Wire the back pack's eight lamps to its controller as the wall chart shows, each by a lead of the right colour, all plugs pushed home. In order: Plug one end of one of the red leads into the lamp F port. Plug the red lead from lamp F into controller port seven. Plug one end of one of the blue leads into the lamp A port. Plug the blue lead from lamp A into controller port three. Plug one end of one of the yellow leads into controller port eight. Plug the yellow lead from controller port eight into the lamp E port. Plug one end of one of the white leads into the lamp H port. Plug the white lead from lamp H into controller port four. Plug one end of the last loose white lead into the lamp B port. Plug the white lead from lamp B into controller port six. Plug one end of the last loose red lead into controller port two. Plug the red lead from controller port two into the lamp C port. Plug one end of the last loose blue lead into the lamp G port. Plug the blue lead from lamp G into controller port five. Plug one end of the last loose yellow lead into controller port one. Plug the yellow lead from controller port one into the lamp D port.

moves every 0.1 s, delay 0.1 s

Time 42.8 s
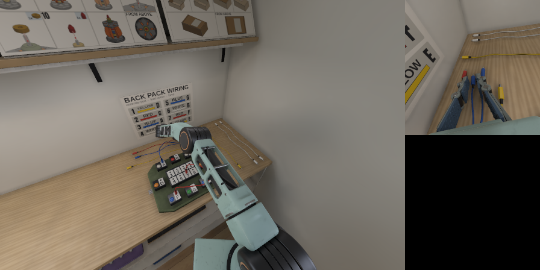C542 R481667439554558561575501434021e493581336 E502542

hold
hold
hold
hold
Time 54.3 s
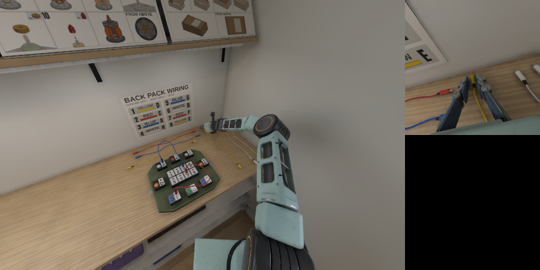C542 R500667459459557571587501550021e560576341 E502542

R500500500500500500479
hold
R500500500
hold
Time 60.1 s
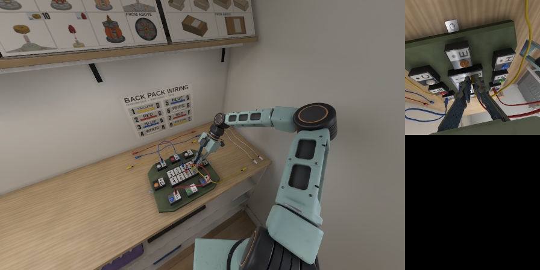C542 R486654360451581468555501417011e578558327 E502542

hold
hold
R500500500
R500499500
hold
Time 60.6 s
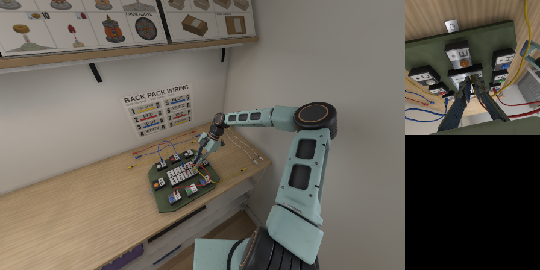C542 R486654359451581468555501417011e578557327 E502542

hold
R500501500
R500502500500500500514
R500502500500500500510
R500502500
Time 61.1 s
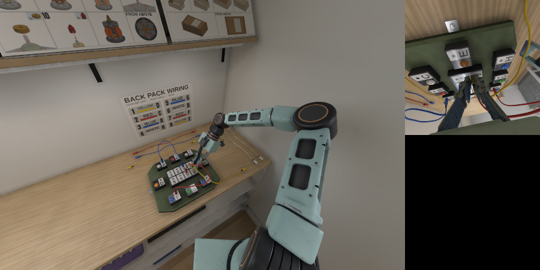C542 R486654359451581468555501417021e578557327 E502542

hold
R501499501
R502494502
R504488503
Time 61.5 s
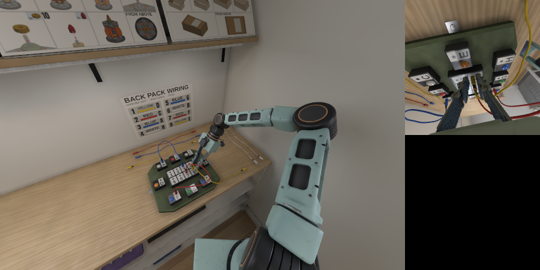C542 R487653360451581468555501417021e578557326 E502542

R506480505
R508473508500501500500
R510465511501502500500
R511459512502503500500
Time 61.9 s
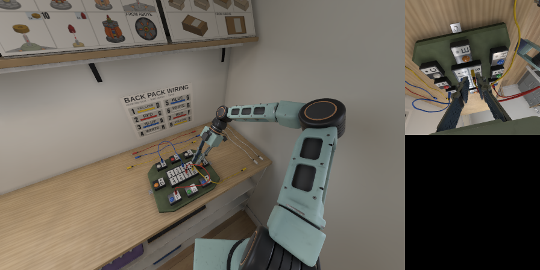C542 R490642363451582470554502416021e579551323 E502542

R514455512503505499500
R518454512504506496500
R524461508506507491500e498467473
R528469505508507487500e493463469
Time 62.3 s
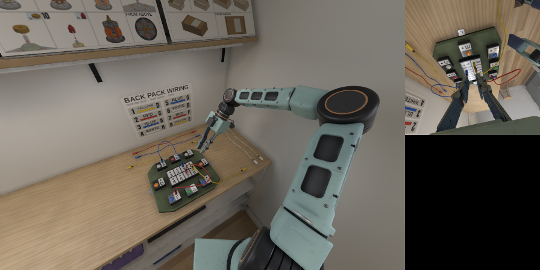C542 R498623368454587480546504412021e579538312 E502542

R531483501508507484500
R531494500508506481500
R528505498508506480500
R525511496508506479500
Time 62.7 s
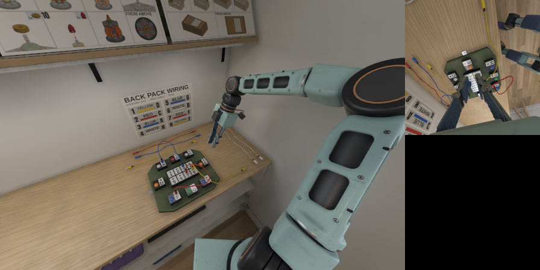C542 R512620369478597495538504408021e572522300 E502542

R524515495508506479500
R523517495507505479500
R523520494507505478500
R522521495507505478500
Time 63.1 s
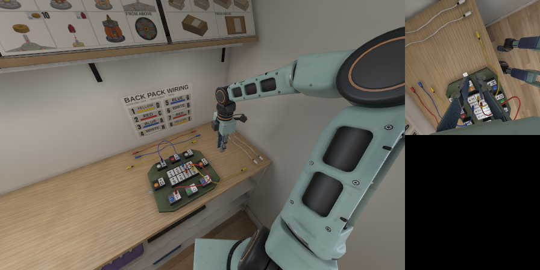C542 R524628367510599507532503405021e558514296 E502542

R521523495506505479500
R522525494505506478500
R521527494505505478500
R521529495505505478500e480518533
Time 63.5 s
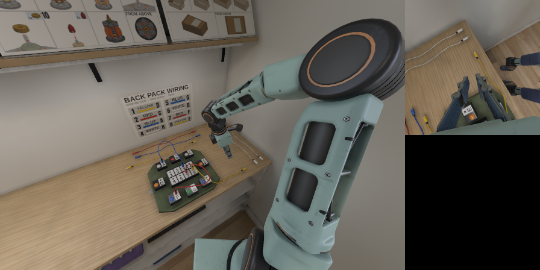C542 R534639365542590512525502403021e547516303 E502542

R521531496505504480500e483524538
R520533497504504482500
R516530498502503487500
R512526499501502492500
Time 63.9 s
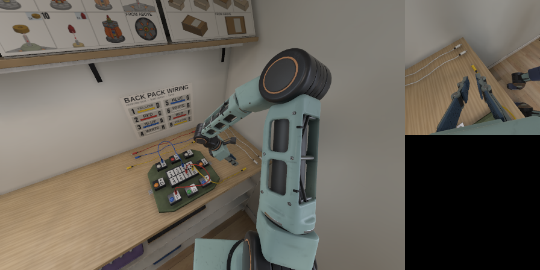C542 R544652364564576513519501402021e541527318 E502542

R508518499501500496500
R504510499
R501505499500500500500
hold
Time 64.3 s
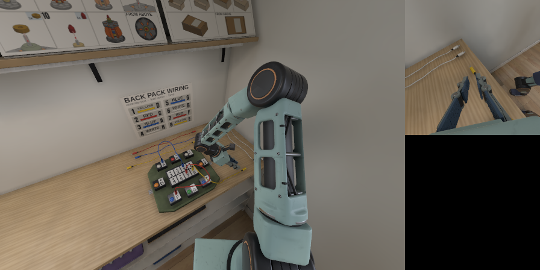C542 R546658363567573514519501402021e539531323 E502542

hold
hold
R504502500500497498500
R508504500501494496500
R513508500502489493500
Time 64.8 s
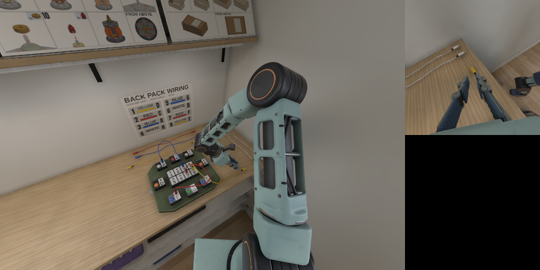C542 R548659364568571517523501403021e538531323 E502542

R517511500503486490500
R519512499504485490500
R517512499504486491500
R512512499502490494500
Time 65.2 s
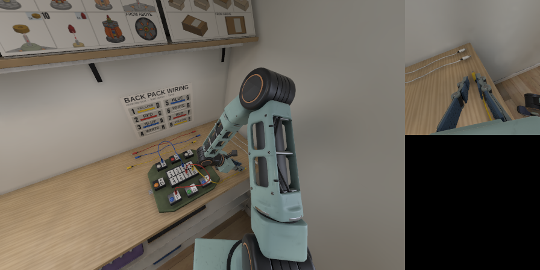C542 R555663364572561533541501409021e535536327 E502542

R507512500501495497500
R504509501501498499500
R502506501e504507504
hold
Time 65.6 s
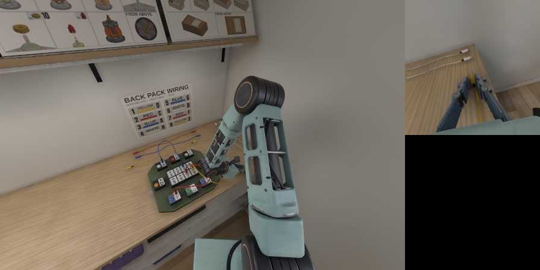C542 R557667364572557540548501412021e535540330 E502542

hold
hold
hold
R500500500500500500479
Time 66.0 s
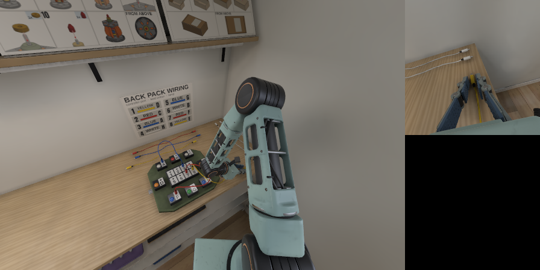C542 R557667364572557540548501412021e535540330 E502542

hold
hold
hold
hold
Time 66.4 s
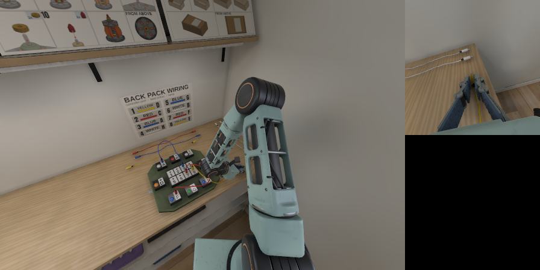C542 R557667364572557540548501412011e535540330 E502542

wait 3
R500496500
R499490500
R496480501498501503500
R492473502496503507500
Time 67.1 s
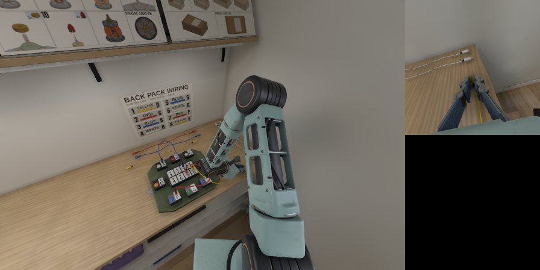C542 R557663364571559539548501412011e536535327 E502542

R486470503494506512500
R480472505492507515500
R477477507492508518500
R476483507492508520500
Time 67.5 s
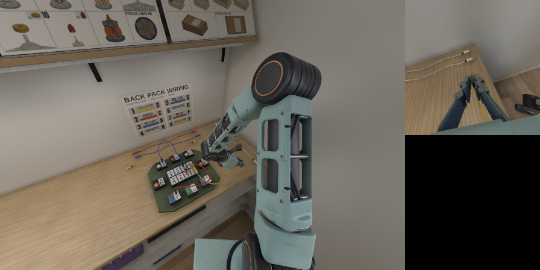C542 R550652365562574527540501408011e541521312 E502542

R476486507492508521500e522490483
R476488507493508521500e524495489
R477490507494508521500
R476491506494508521500
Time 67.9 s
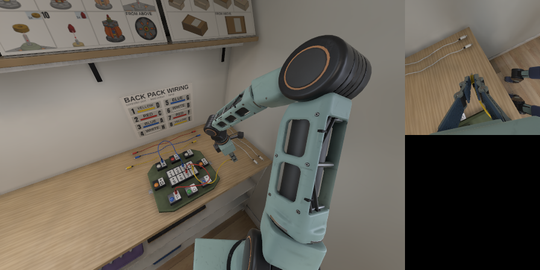C542 R538646368539591513528501404011e550518306 E502542

R476492506495508521500
R476493506495508522500
R476494505496508522500
R476494505496509522500
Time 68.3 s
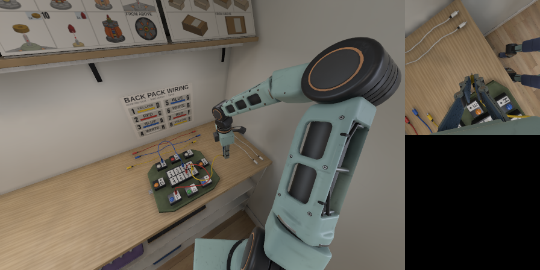C542 R526642371505600502515502401011e560521305 E502542

R476495504497509522500
R475496505498508523500
R475499504499508522500
R475501504499508522500
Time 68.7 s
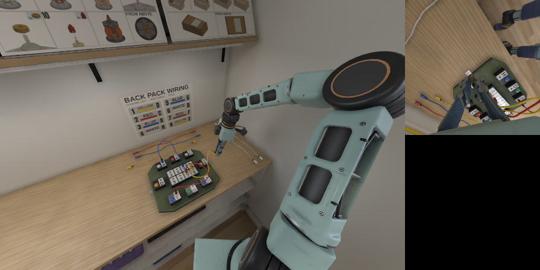C542 R514639373473596501502501400011e572526305 E502542

R476506503500508522500e537527502
R478510502501508520500e536530502
R483514501501506515500
R488517501500503510500
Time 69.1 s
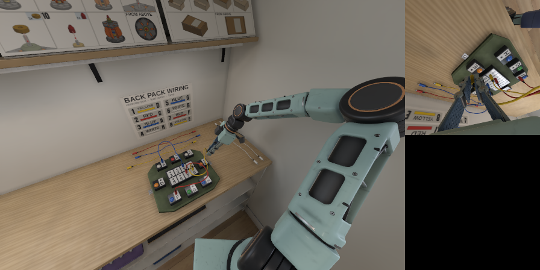C542 R505642375450586506491501400011e586538306 E502542

R494517500500502505500
R498515500
R500511499
R500507500500500500500
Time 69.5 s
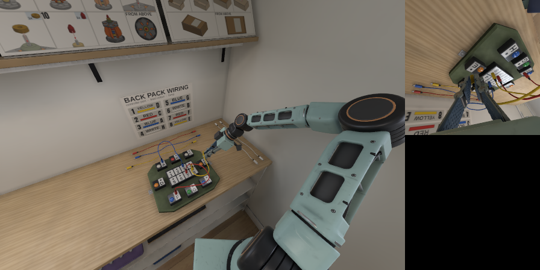C542 R503648375444583507489501401011e589543309 E502542

R500503500
hold
hold
R500502499
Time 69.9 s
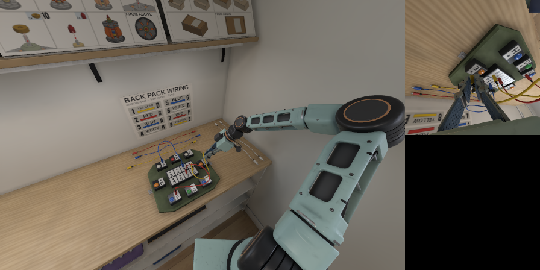C542 R503649375444582507489501401011e589544309 E502542

R500505499499500501500
R500507500
R501509501
R500511500
